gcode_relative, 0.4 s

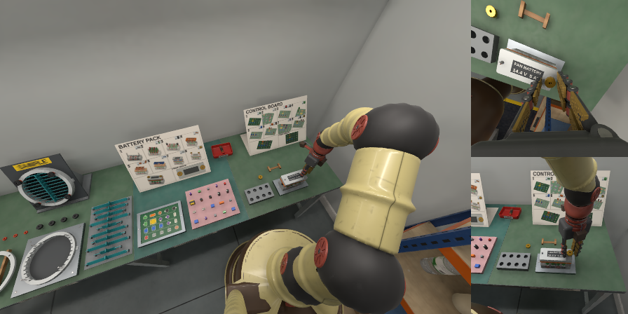R 479 -211 120, 0 0 -100, 64 -77 0, 35. Base. Camera 48 185 938, 55 -3 -83, -5 -100 0

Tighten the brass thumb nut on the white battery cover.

G91 G1 X-0.3 Y-0.7 Z-0.4 A0.0 B0.1 C43.5 S35.3
